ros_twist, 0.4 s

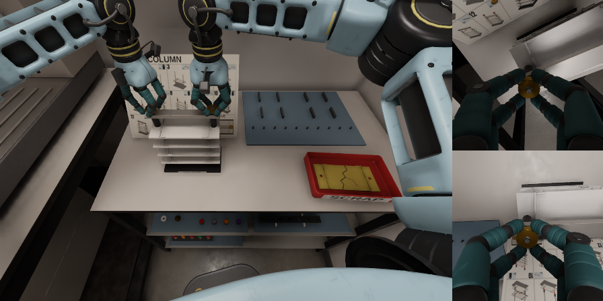R 509 -74 252, 0 0 -100, 28 96 0, 7, tips 19 -12 130, 19 11 130, -19 10 130, -19 -9 130. L 549 86 251, 0 0 -100, -63 -77 0, 6, tips 19 12 131, 19 -10 131, -19 -10 131, -19 12 131. Base. Camera 128 -17 576, 58 -14 -80, -24 -97 0

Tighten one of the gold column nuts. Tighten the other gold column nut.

right_twist: {linear: {x: 0.001, y: 0.000, z: 0.001}, angular: {x: 0.00, y: 0.00, z: 0.04}}
right_gripper: {position: 0.014}
right_thumb: {thumb_x: 0.000, thumb_y: 0.002, thumb_z: 0.000}
right_index: {index_x: 0.000, index_y: 0.000, index_z: -0.001}
right_middle: {middle_x: 0.000, middle_y: -0.002, middle_z: -0.001}
right_ring: {ring_x: 0.000, ring_y: 0.002, ring_z: -0.001}
left_twist: {linear: {x: -0.001, y: -0.001, z: 0.001}, angular: {x: 0.00, y: 0.00, z: 0.04}}
left_gripper: {position: 0.014}
left_thumb: {thumb_x: 0.000, thumb_y: 0.000, thumb_z: 0.000}
left_index: {index_x: 0.000, index_y: 0.000, index_z: 0.000}
left_middle: {middle_x: 0.000, middle_y: -0.003, middle_z: 0.000}
left_ring: {ring_x: 0.000, ring_y: 0.000, ring_z: 0.000}
cmd_vel: {linear: {x: 0.000, y: 0.000}, angular: {z: 0.000}}
